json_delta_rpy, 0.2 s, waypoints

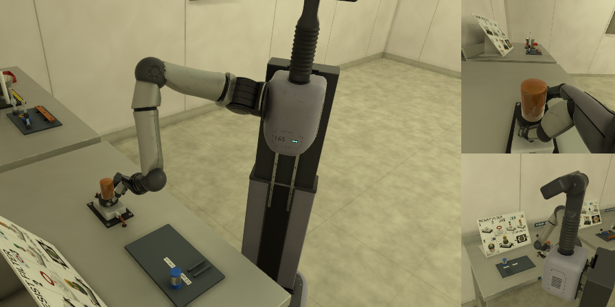R 320 -500 55, 37 -60 -71, -85 -53 0, 52, tips 12 6 104, 20 70 105, 5 71 105, -9 36 47. Base. Camera 1086 56 776, -83 -20 -52, -27 96 7

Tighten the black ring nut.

{"arm": {"position": {"x": 2.8, "y": 4.9, "z": 0.0}, "rotation": {"roll": 0.7, "pitch": 0.3, "yaw": -45.3}, "grip": 0.47, "thumb": {"thumb_x": 4.9, "thumb_y": 28.4, "thumb_z": -4.9}, "index": {"index_x": -1.3, "index_y": -13.2, "index_z": -2.0}, "middle": {"middle_x": 0.0, "middle_y": -12.5, "middle_z": -2.3}, "ring": {"ring_x": 0.0, "ring_y": 0.1, "ring_z": 0.0}}, "base": {"forward": 0.3, "left": -0.7, "turn_left": 0.1}}
